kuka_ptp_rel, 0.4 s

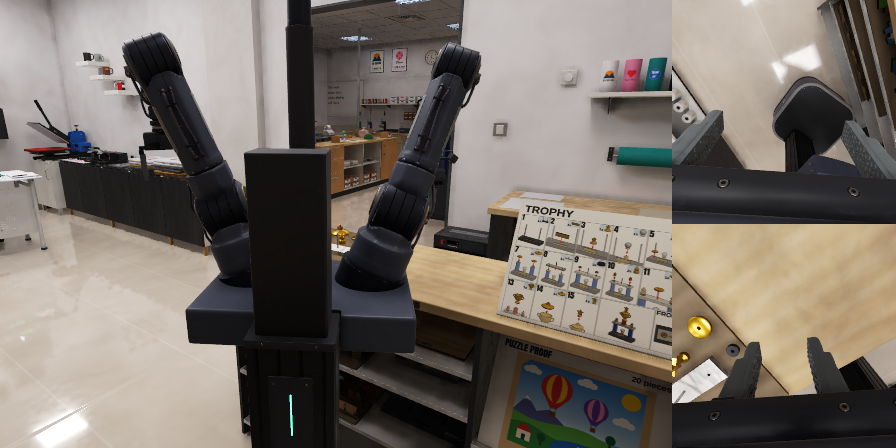R joints 5 13 -4 104 -22 61 63, 412 -310 1075, 0 0 -100, -87 -49 0, 42. L joints 10 -10 -17 100 -21 80 4, 278 440 1184, 0 0 -100, 50 -86 0, 110. Torso joints 592. Base. Camera -844 -136 1361, 96 8 -27, 8 -100 0

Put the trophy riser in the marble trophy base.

R: PTP_REL {A1 -6.31, A2 6.73, A3 7.42, A4 2.65, A5 -3.61, A6 -3.68, A7 7.76}
L: PTP_REL {A1 -0.02, A2 -0.04, A3 0.06, A4 -0.10, A5 -0.01, A6 0.15, A7 0.03}
